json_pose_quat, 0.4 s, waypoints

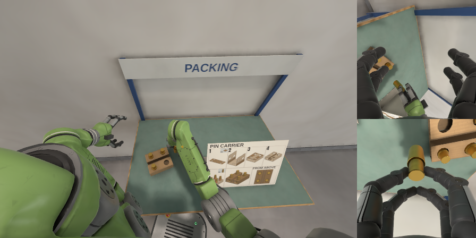R 455 127 176, 28 15 -95, -47 89 1, 18, tips 18 -17 146, 18 17 147, -18 6 142, -18 -5 142. L 372 381 331, 71 0 -71, 71 0 71, 103, tips 19 60 147, 18 -59 147, -18 -59 146, -18 59 146. Base. Head 14 50. Camera 107 21 831, 62 16 -77, 24 -97 0
{"right": {"position": [0.455, 0.127, 0.176], "rotation": [0.155, -0.236, 0.958, 0.043], "gripper": 0.018, "thumb": [0.018, -0.017, 0.146], "index": [0.018, 0.017, 0.147], "middle": [-0.018, 0.006, 0.142], "ring": [-0.018, -0.005, 0.142]}, "left": {"position": [0.372, 0.381, 0.331], "rotation": [0.271, 0.653, 0.653, 0.270], "gripper": 0.103, "thumb": [0.019, 0.060, 0.147], "index": [0.018, -0.059, 0.147], "middle": [-0.018, -0.059, 0.146], "ring": [-0.018, 0.059, 0.146]}, "base": [0.000, 0.000, 0.000], "head": [0.247, 0.878]}

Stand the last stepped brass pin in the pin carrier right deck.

{"right": {"position": [0.392, 0.173, 0.152], "rotation": [0.164, -0.315, 0.933, 0.055], "gripper": 0.003, "thumb": [0.018, 0.000, 0.139], "index": [0.018, -0.007, 0.136], "middle": [-0.018, -0.004, 0.137], "ring": [-0.018, 0.005, 0.137]}, "left": {"position": [0.372, 0.380, 0.331], "rotation": [0.271, 0.653, 0.653, 0.271], "thumb": [0.019, 0.060, 0.146], "middle": [-0.018, -0.059, 0.147], "ring": [-0.018, 0.059, 0.147]}}
